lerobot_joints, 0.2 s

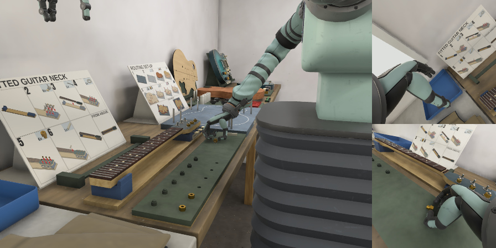R joints 31 76 -81 106 124 3 -22, 336 -268 6, -11 49 -87, 97 23 0, 11, tips 14 22 91, 15 56 91, 6 37 62. L joints 77 75 -53 110 101 -95 82, 501 254 389, 0 0 -100, -100 0 0, 70, tips 12 2 105, 18 -80 105, 3 -81 105. Torso joints 384. Base. Camera 77 774 329, 32 -92 -24, -94 -33 0
{"right_j1.pos": 30.8, "right_j2.pos": 76.1, "right_j3.pos": -81.5, "right_j4.pos": 105.8, "right_j5.pos": 124.2, "right_j6.pos": 3.1, "right_j7.pos": -22.4, "right_grip.pos": 14, "right_thumb_x.pos": 14.4, "right_thumb_y.pos": 22.4, "right_thumb_z.pos": 90.8, "right_index_x.pos": 14.6, "right_index_y.pos": 56.2, "right_index_z.pos": 90.8, "right_middle_x.pos": 5.5, "right_middle_y.pos": 36.7, "right_middle_z.pos": 62.0, "left_j1.pos": 77.1, "left_j2.pos": 75.2, "left_j3.pos": -53.4, "left_j4.pos": 109.8, "left_j5.pos": 101.5, "left_j6.pos": -95.0, "left_j7.pos": 81.9, "left_grip.pos": 87, "left_thumb_x.pos": 12.2, "left_thumb_y.pos": 2.0, "left_thumb_z.pos": 104.8, "left_index_x.pos": 17.5, "left_index_y.pos": -80.2, "left_index_z.pos": 105.3, "left_middle_x.pos": 3.4, "left_middle_y.pos": -80.6, "left_middle_z.pos": 105.4, "t1.pos": 383.5, "forward.pos": 0.0, "left.pos": 0.0, "turn_left.pos": 0.0}

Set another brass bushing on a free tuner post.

{"right_j1.pos": 28.9, "right_j2.pos": 75.2, "right_j3.pos": -79.2, "right_j4.pos": 104.8, "right_j5.pos": 123.6, "right_j6.pos": 1.6, "right_j7.pos": -22.1, "right_grip.pos": 15, "right_thumb_x.pos": 14.4, "right_thumb_y.pos": 21.9, "right_thumb_z.pos": 90.2, "right_index_x.pos": 14.6, "right_index_y.pos": 56.9, "right_index_z.pos": 90.9, "right_middle_x.pos": 5.8, "right_middle_y.pos": 36.7, "right_middle_z.pos": 62.1, "left_j1.pos": 77.1, "left_j2.pos": 75.2, "left_j3.pos": -53.4, "left_j4.pos": 109.8, "left_j5.pos": 101.5, "left_j6.pos": -95.0, "left_j7.pos": 81.9, "left_grip.pos": 87, "left_thumb_x.pos": 12.3, "left_thumb_y.pos": 2.0, "left_thumb_z.pos": 104.8, "left_index_x.pos": 17.5, "left_index_y.pos": -80.3, "left_index_z.pos": 105.3, "left_middle_x.pos": 3.4, "left_middle_y.pos": -80.8, "left_middle_z.pos": 105.4, "t1.pos": 383.5, "forward.pos": 0.1, "left.pos": 0.1, "turn_left.pos": 0.0}
